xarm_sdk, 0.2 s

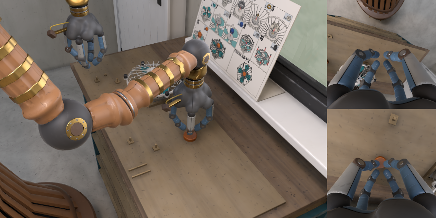R 650 -210 62, 0 1 -100, 50 87 1, 23, tips 0 -21 179, 21 0 179, 0 22 179, -22 0 179. L 414 130 190, 0 0 -100, -87 49 0, 24, tips 0 22 179, 22 0 179, -1 -22 179, -22 0 179. Base. Camera 230 -881 819, 33 68 -65, 90 -43 0
right.set_servo_cartesian([649.9, -209.8, 62.5, 179.6, 0.0, 150.1])
right.set_gripper_position(102)
right.move_thumb(0.0, -21.3, 179.0)
right.move_index(21.3, 0.4, 179.3)
right.move_middle(0.1, 21.7, 178.7)
right.move_ring(-22.2, -0.3, 179.0)
left.set_servo_cartesian([414.4, 129.9, 189.9, -179.8, 0.1, -119.2])
left.set_gripper_position(104)
left.move_thumb(0.0, 22.1, 178.6)
left.move_index(21.9, -0.1, 178.8)
left.move_middle(-0.5, -21.5, 178.6)
left.move_ring(-21.6, 0.0, 178.8)
base.move(0.0, 0.0, 0.0)

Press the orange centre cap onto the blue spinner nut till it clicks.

right.set_servo_cartesian([650.3, -211.0, 61.2, 180.0, 0.2, 150.1])
right.set_gripper_position(104)
right.move_thumb(0.0, -21.4, 179.0)
right.move_index(20.9, 0.4, 179.3)
right.move_ring(-22.3, -0.4, 179.0)
left.set_servo_cartesian([415.1, 129.8, 189.7, -179.9, 0.1, -119.3])
left.set_gripper_position(105)
left.move_thumb(0.0, 21.5, 178.8)
left.move_index(22.3, 0.0, 179.2)
left.move_middle(-0.5, -22.1, 178.9)
left.move_ring(-22.2, 0.1, 179.1)
base.move(0.0, -0.1, 0.0)
